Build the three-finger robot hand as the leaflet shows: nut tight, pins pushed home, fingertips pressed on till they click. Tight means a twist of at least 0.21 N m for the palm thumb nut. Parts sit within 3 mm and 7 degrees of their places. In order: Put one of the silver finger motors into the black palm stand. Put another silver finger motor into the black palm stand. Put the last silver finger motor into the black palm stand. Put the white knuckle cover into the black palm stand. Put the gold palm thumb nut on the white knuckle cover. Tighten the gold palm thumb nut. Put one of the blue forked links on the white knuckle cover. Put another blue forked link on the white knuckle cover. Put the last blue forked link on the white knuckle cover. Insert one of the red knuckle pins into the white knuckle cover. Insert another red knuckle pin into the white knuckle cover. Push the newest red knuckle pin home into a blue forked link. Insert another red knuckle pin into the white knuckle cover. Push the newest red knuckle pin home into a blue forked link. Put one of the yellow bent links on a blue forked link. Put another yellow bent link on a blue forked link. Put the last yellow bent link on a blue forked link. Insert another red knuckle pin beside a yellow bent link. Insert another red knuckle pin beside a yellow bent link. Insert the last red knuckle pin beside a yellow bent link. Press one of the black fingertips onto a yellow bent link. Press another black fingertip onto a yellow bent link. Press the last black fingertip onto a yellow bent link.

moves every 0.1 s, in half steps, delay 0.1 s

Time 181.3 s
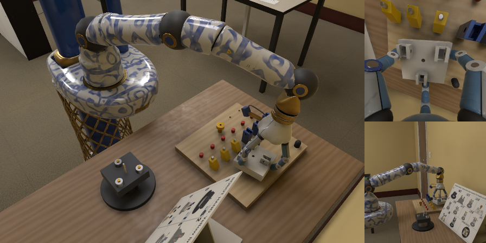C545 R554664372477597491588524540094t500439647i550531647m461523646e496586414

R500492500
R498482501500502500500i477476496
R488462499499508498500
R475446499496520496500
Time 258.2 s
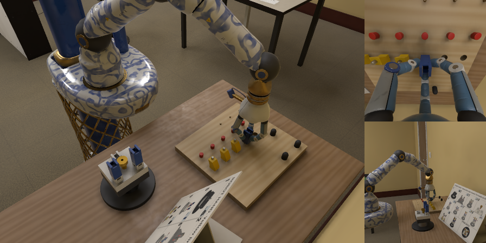C545 R550666396500600500598500521017t500481646i515510646m488506644e487560424

R500494500m507497496
R500486500i490489493
R500476500
R500470500
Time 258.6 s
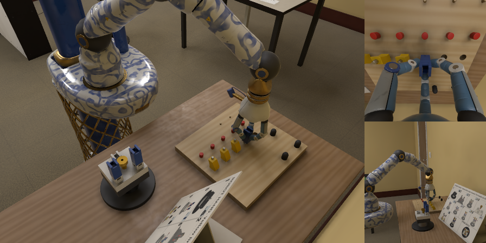C545 R550664396500600500598500521017t500481646i515510645m488506644e487559425

R500474500t500511494i489488492m508497496
R500482500t500513494i487487491m509496495
Rt500515493i485485489m511495494
Rt500515492i484485488m512494493
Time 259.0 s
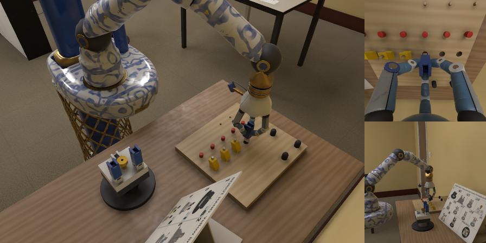C545 R550659396500600500598500521017t500481645i515510645m489506644e485557425

Ri484484488
Rm511494494
R500498500
R500492500
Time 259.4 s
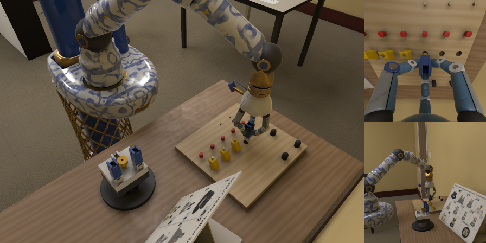C545 R551659396500600500598500521017t500482645i515510645m489506644e485557425

R498484501
R496466500500502500500
R492446497500506500500i485483488
R479424493500520500500
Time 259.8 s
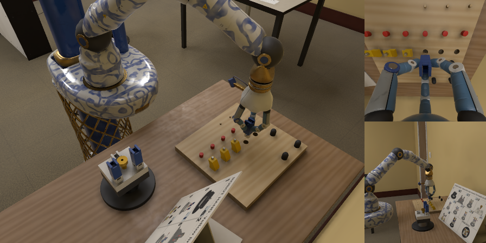C545 R550654396500600500598500520017t500482645i515510645m489506644e484555426

R462406490500536500500
R440404483500554500500t500516492m510495495
R425414479500570500500
R416430475501578502500
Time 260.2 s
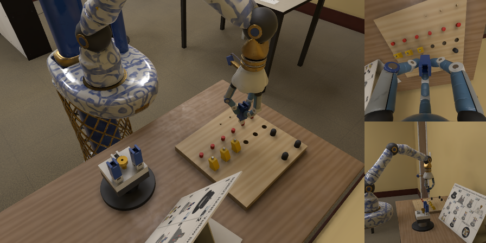C545 R540635393501600499599499488017t500481645i516509645m490506644e475545430

R414444476503578501500
R411456475500580500500
R411466475500580500500i484483488m508495496
R414472476501580502500
